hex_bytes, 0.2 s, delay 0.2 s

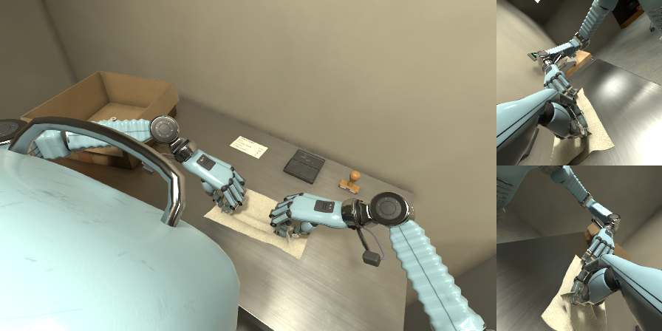R 147 523 325, -4 100 2, -91 -4 41, 1, tips 16 81 125, 24 98 127, 7 99 127, -11 95 122, -28 98 106. L -25 523 401, 5 100 1, -91 4 40, 0, tips 17 -83 124, 24 -99 126, 6 -99 126, -11 -96 122, -27 -100 106. Camera 1462, 6 68 73, 100 -9 0

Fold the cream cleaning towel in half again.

84B7F986C7D78097E9FFF80080080080080080080080080080080080080080080086080E8648397FE7FBFFF800800800800800800800800800800800800800800800
